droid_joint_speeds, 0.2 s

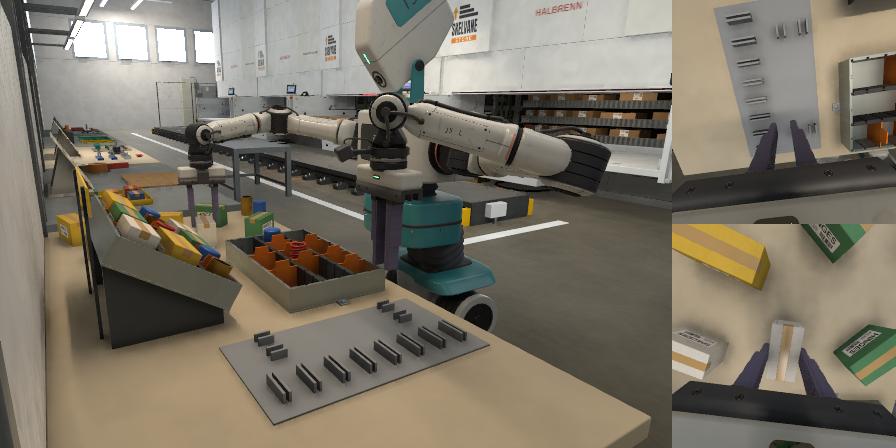R joints 104 48 -110 77 -79 83 -61, 544 -341 909, 0 0 -100, -100 3 0, 52. L joints 100 83 -82 123 101 -104 -132, 337 372 987, 0 0 -100, 12 -99 0, 24. Torso joints 330. Base. Camera 747 1058 1259, -40 -88 -25, -91 41 1

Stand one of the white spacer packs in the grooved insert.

[0.24, 0.06, 0.09, 0.18, 0.06, 0.27, 0.13, 0.67, 0.00, 0.00, 0.00, 0.00, 0.00, 0.00, 0.00, 0.81, 0.000, 0.000, 0.000, 0.00]
